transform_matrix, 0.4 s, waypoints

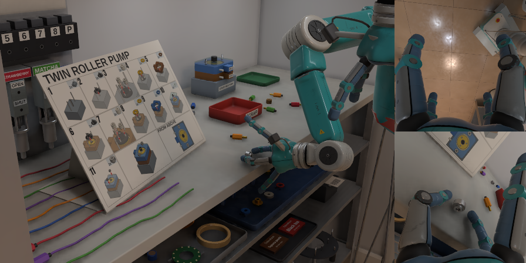R 479 -123 14, 67 -70 -25, -73 -69 0, 39, tips 0 -26 123, 94 0 111, 0 26 123, -96 0 109. L 418 280 265, 0 0 -100, 0 -100 0, 126, tips 0 73 123, 73 0 123, 0 -73 123, -73 0 123. Base. Camera 808 845 484, -18 -91 -37, -98 19 1
right matrix: 0.171 -0.726 0.667 0.479 -0.183 -0.688 -0.702 -0.123 0.968 -0.002 -0.250 0.014; gripper: 0.039; thumb: 0.000 -0.026 0.123; index: 0.094 0.000 0.111; middle: 0.000 0.026 0.123; ring: -0.096 0.000 0.109
left matrix: 1.000 0.001 -0.002 0.418 0.001 -1.000 -0.001 0.280 -0.002 0.001 -1.000 0.265; gripper: 0.126; thumb: 0.000 0.073 0.123; index: 0.073 0.000 0.123; middle: 0.000 -0.073 0.123; ring: -0.073 0.000 0.123
base: 0.000 0.000 0.000

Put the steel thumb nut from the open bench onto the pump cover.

right matrix: 0.467 -0.725 0.506 0.480 -0.492 -0.688 -0.533 -0.124 0.735 0.001 -0.678 0.026; index: 0.095 0.000 0.110; middle: 0.000 0.027 0.123; ring: -0.095 0.000 0.109
